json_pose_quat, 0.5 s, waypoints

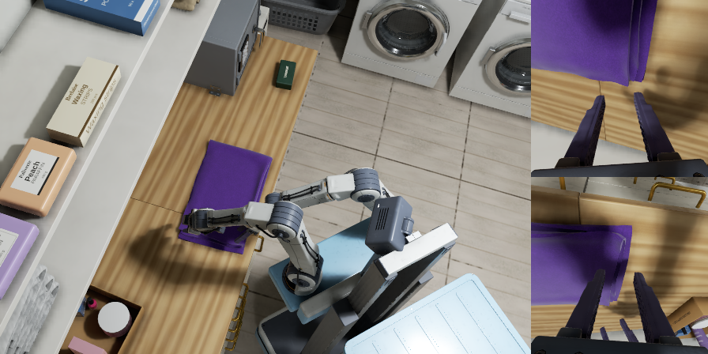R 509 308 944, 15 41 -90, -75 64 17, 39. L 628 453 944, 42 10 -90, -75 60 -29, 39. Camera -146 737 2822, 38 -29 -88, -48 -87 8
{"right": {"position": [0.509, 0.308, 0.944], "rotation": [0.158, -0.394, 0.891, 0.162], "gripper": 0.039}, "left": {"position": [0.628, 0.453, 0.944], "rotation": [0.217, -0.445, 0.867, -0.055], "gripper": 0.039}}

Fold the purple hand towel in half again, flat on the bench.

{"right": {"position": [0.509, 0.308, 0.950], "rotation": [0.157, -0.394, 0.891, 0.165]}, "left": {"position": [0.628, 0.454, 0.951], "rotation": [0.216, -0.445, 0.867, -0.054]}}
